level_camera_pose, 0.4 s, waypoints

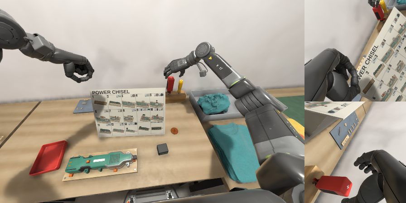R 137 365 581, -6 87 49, -99 0 -11, 77, tips 15 2 124, 21 94 125, 4 94 125, -13 91 122, -27 93 108. L -269 246 353, 0 100 -1, -49 -1 -87, 0, tips 16 -43 106, 20 -49 107, 7 -43 68, -10 -41 61, -21 -40 55. Base. Head -6 46. Camera 629, 0 72 70, 100 0 0
R534591395494587549401500489077t500500500i500500500m500500500r500500500l500500500 L433561338500600499451499413000t500500500i500500500m500500500r500500500l500500500 B500500500 E500500

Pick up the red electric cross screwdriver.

R533604402495589545401500488064t500511500i500493500m500495500r500497500l500497501 Lt502494496i501505497
